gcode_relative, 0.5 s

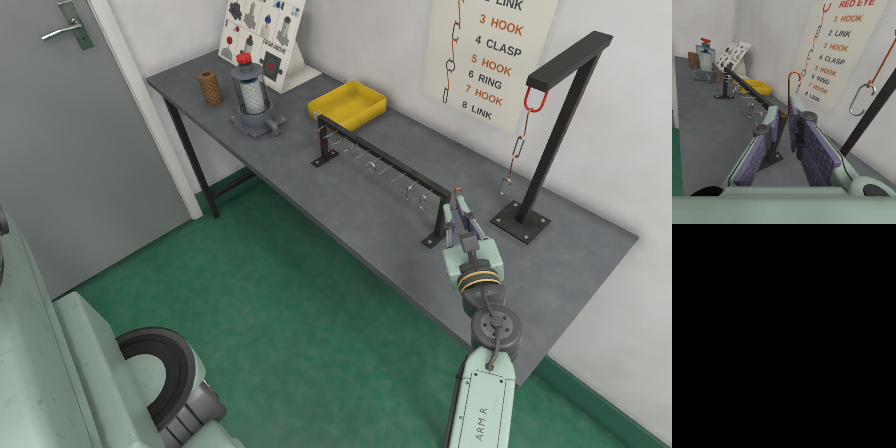R 782 -5 187, 60 80 -1, 77 -57 28, 12. Base. Camera 316 -281 738, 38 54 -75, 78 -62 -5

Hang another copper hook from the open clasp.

G91 G1 X24.4 Y-23.0 Z-4.8 A0.4 B0.1 C18.2 S9.6
